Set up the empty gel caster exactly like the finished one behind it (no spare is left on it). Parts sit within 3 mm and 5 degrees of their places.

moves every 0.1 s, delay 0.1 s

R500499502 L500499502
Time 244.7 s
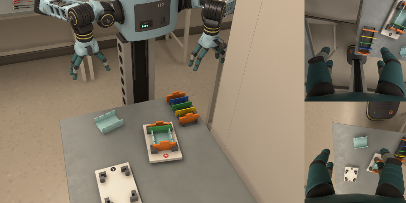C540 R441650481498600500590502543112t519434631i519566631m481566631r481434631e395611539 L556658501499600500411499454112t519566631i519434631m481434631r481566631e585622569

R501500502500501500500
R501503502500503500500t500501500i500499500m500499500r500501500
R503508501500507500500
R504513501500511500500 L501500501
R505518501500515500500t500503501i500496501m500496501r500504501
R505523501500519500500t500501500i500499500m500499500r500501500
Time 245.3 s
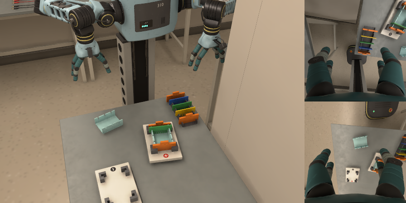C540 R442653481498600500593502537112t519435631i519565631m481565631r481435631e395611539 L556658501499600500411499454112t519566631i519434631m481434631r481566631e585622569

R506526500499521500500t500502501i500496501m500496501r500504501
R506526500499522500500t500506501i500491502m500491502r500509502
R506527501500522500500t500501501i500498501m500498501r500502501
R507527501500523500500t500504501i500493502m500493502r500507502
R507527501500523500500t500499499i500501499m500501499r500499499
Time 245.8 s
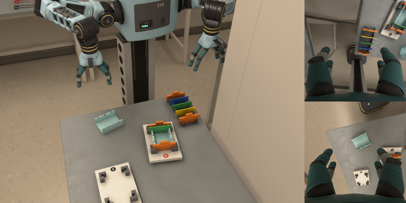C540 R444664481498600501600502506103t519439633i519558633m481558633r481442633e395613537 L556658501499600500411499454112t519566631i519434631m481434631r481566631e585622569

R507526501499523500500t500504501i500494501m500494501r500506501
R507526501499522499500t500499499i500501499m500501499r500499499
R507526501499522499500t500506501i500491501m500491501r500509501
R506527500500522499500t500498499i500502499m500502499r500498499
R506527500500523500500t500504501i500494501m500494501r500506501
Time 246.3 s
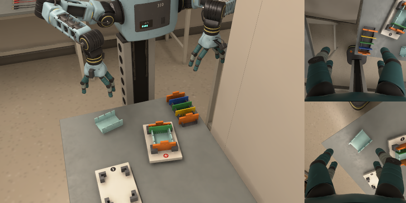C540 R447676480498600501596502473094t519443633i519553633m481553633r481447633e397613535 L556658501499600500411499454112t519566631i519434631m481434631r481566631e585622569

R506526500500523500500t500497499i500504499m500504499r500496499
R507526500499522500500t500502500i500497500m500497500r500503500
R506526501499522500500t500498499i500503499m500503499r500497499
R506527501499522499500t500504500i500494500m500494500r500506500
R506527501500523499500t500499499i500502499m500502499r500498499
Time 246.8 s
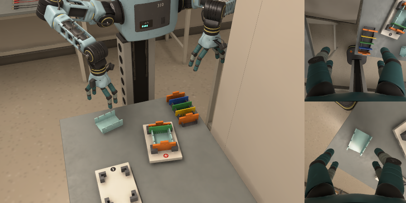C540 R450687480498600502583502444094t519443632i519553633m481553633r481447633e400613532 L556658501499600500411499454112t519566631i519434631m481434631r481566631e585622569

R506527501500523499500t500505500i500494500m500494500r500506500
R506525501500521500500t500499499i500503499m500503499r500497499
R506523500499519500500t500498499i500506498m500506498r500494498
R505518501499516500500t500497499
R503513501499512500500
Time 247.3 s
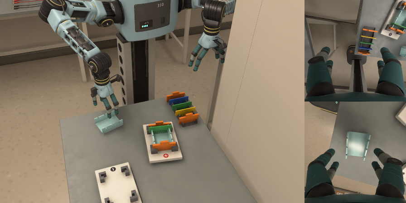C540 R453698480499600502562502422094t519444631i519554632m481554632r481446632e405613527 L556658501499600500411499454112t519566631i519434631m481434631r481566631e585622569

R502507501
Ri500501500m500501500r500499500
hold
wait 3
R500498502
R500498503
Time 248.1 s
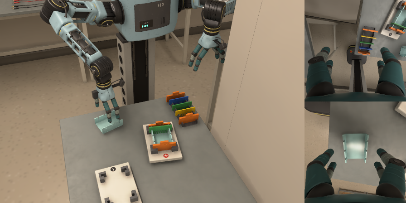C540 R454701480499600501555502417098t519443631i519557631m481557631r481443631e405613527 L556658501499600500411499454112t519566631i519434631m481434631r481566631e585622569

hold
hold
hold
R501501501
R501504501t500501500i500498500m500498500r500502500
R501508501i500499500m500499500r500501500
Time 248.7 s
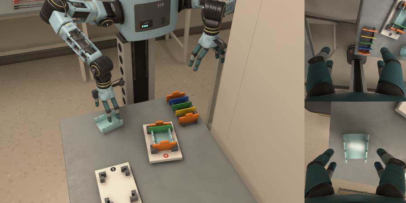C540 R454701480499600501555502417098t519443631i519557631m481557631r481443631e405613527 L556658501499600500411499454112t519566631i519434631m481434631r481566631e585622569

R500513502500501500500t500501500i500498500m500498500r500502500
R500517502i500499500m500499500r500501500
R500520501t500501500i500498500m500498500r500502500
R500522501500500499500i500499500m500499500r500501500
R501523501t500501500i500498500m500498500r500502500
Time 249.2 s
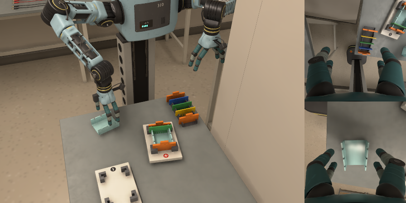C540 R454707480499600502555502416095t519444631i519555631m481555631r481445631e407614525 L556658501499600500411499454112t519566631i519434631m481434631r481566631e585622569

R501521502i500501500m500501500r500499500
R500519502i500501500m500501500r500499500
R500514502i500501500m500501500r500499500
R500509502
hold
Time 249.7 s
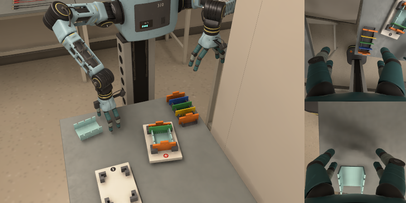C540 R454716480500600502555502416094t519445631i519555631m481555631r481445631e409618522 L556658501499600500411499454112t519566631i519434631m481434631r481566631e585622569

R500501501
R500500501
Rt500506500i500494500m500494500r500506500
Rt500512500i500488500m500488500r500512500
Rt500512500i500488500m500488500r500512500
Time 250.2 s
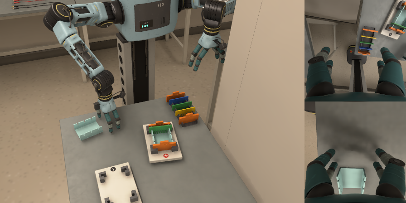C540 R454717480500600502555502416084t519451631i519551631m481551631r481449631e409618521 L556658501499600500411499454112t519566631i519434631m481434631r481566631e585622569

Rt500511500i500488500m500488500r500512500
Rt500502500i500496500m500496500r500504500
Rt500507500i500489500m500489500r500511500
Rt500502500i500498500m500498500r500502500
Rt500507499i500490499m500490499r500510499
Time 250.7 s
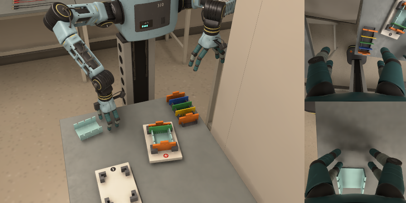C540 R454717480500600502555502416059t519462631i519537631m481537631r481463631e409618521 L556658501499600500411499454112t519566631i519434631m481434631r481566631e585622569

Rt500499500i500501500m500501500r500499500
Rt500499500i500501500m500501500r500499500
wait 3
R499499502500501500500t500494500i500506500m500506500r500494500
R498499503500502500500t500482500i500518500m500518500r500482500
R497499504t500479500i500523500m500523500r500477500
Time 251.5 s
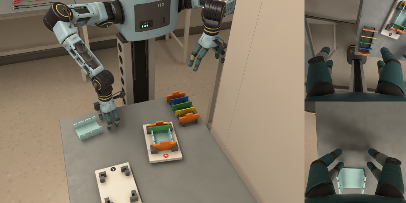C540 R454717480500600502554502416065t519459631i519540631m481540631r481460631e409618522 L556658501499600500411499454112t519566631i519434631m481434631r481566631e585622569

R496499505499503501500t500484500
R496499505
R496498504t500497500
R496498502500501500500
R495499500
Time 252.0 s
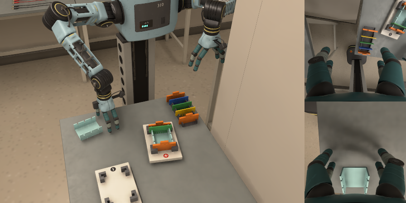C540 R452717481499600501552501415105t519439631i519561631m481561631r481439631e408618523 L556658501499600500411499454112t519566631i519434631m481434631r481566631e585622569

R491499496500501500500
R487499493t500501500i500499500m500499500r500501500
R482499490
R479499489e495503502
R478499488
